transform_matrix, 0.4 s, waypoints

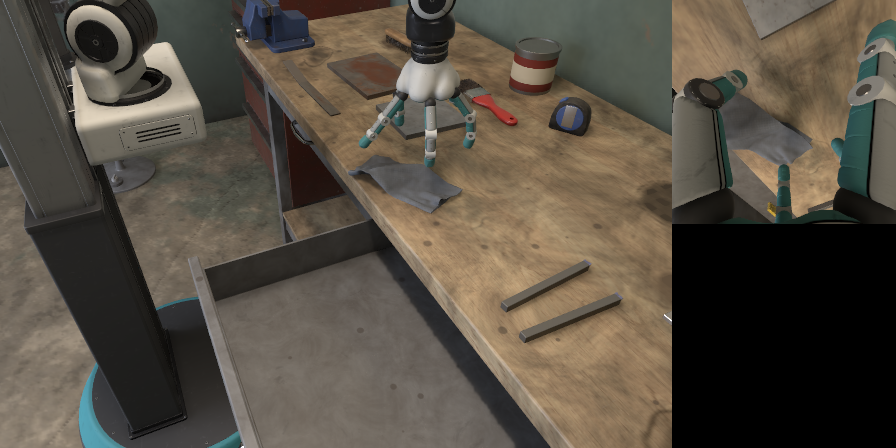R 532 -245 222, 6 1 -100, 18 -98 0, 135, tips 0 -76 147, 112 -36 130, 45 60 147, -44 61 146, -111 -36 131. Camera 67 -951 702, 29 72 -63, 92 -39 -3
matrix: 0.982 0.177 0.059 0.532 0.177 -0.984 0.006 -0.245 0.059 0.004 -0.998 0.222; gripper: 0.135; thumb: 0.000 -0.076 0.147; index: 0.112 -0.036 0.130; middle: 0.045 0.060 0.147; ring: -0.044 0.061 0.146; little: -0.111 -0.036 0.131

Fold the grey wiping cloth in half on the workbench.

matrix: 0.807 0.586 0.071 0.529 0.588 -0.808 -0.013 -0.248 0.050 0.052 -0.997 0.220; index: 0.114 -0.037 0.128; middle: 0.045 0.061 0.147; ring: -0.044 0.061 0.147; little: -0.113 -0.036 0.129
